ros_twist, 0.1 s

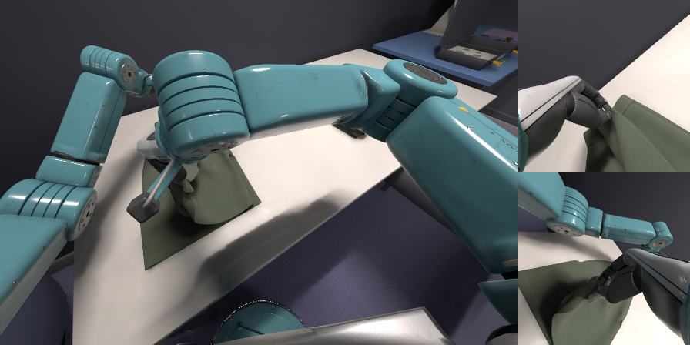R 426 120 932, 8 8 -99, 68 73 11, 0, tips 16 43 121, 19 58 125, 4 57 124. L 761 187 888, 17 -22 -96, -98 -17 -14, 0, tips 16 -45 122, 20 -59 125, 4 -55 124. Base. Head -8 52. Camera 212 -10 1201, 61 -8 -79, -14 -99 0

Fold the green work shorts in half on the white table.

right_twist: {linear: {x: -0.039, y: 0.059, z: -0.062}, angular: {x: -0.01, y: 0.02, z: 0.20}}
right_gripper: {position: 0.000}
right_thumb: {thumb_x: 0.000, thumb_y: 0.000, thumb_z: 0.000}
right_index: {index_x: 0.000, index_y: 0.000, index_z: 0.000}
right_middle: {middle_x: 0.000, middle_y: 0.000, middle_z: 0.000}
left_twist: {linear: {x: -0.024, y: 0.034, z: -0.036}, angular: {x: -0.12, y: -0.01, z: -0.06}}
left_gripper: {position: 0.000}
left_thumb: {thumb_x: 0.000, thumb_y: 0.000, thumb_z: 0.000}
left_index: {index_x: 0.000, index_y: 0.000, index_z: 0.000}
left_middle: {middle_x: 0.000, middle_y: 0.000, middle_z: 0.000}
cmd_vel: {linear: {x: 0.000, y: 0.000}, angular: {z: 0.00}}
head: {pan: 0.00, tilt: 0.00}
